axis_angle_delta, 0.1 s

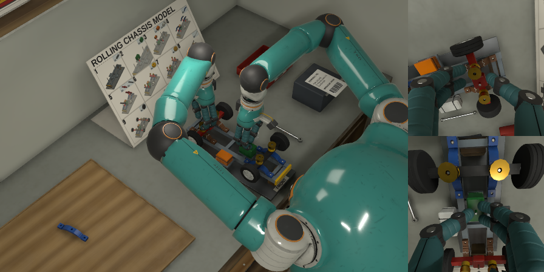R 390 -52 111, 1 1 -100, -8 100 1, 5, tips 0 -12 146, 12 10 147, -12 11 147. L 530 -12 132, 0 0 -100, 96 -29 0, 29, tips 0 24 145, 12 -23 147, -12 -22 147. Base. Camera -257 808 1315, 46 -49 -74, -73 -68 -1

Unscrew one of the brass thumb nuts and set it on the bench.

right position: 0.0 -0.2 -1.2; rotation: -0.53 0.84 -0.09 0.5; gripper: 1.1; thumb: 0.0 -0.3 0.2; index: 0.0 0.4 0.2; middle: 0.0 0.0 0.0
left position: 0.1 -0.1 -0.1; rotation: 0.01 0.01 -1.00 27.7; gripper: 2.9; thumb: 0.0 0.0 0.0; index: 0.0 0.0 -0.1; middle: 0.0 0.0 0.0
base: 0.0 0.0 0.0
